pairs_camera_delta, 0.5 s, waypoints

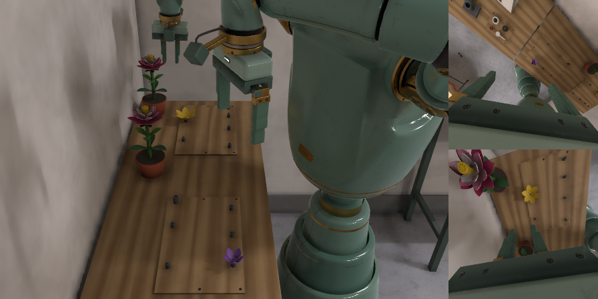R -175 -298 1467, -5 81 58, 100 4 3, 30. L 25 -52 732, -1 83 56, -44 -51 74, 110. Base. Camera 858, 1 -83 -56

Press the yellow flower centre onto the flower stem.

R: position x=+28 y=+16 z=-26 rotation rx=-0.5 ry=+0.2 rz=-0.4 | L: position x=+0 y=+0 z=+0 | base forward=+0 left=+0 turn_left=+0.0
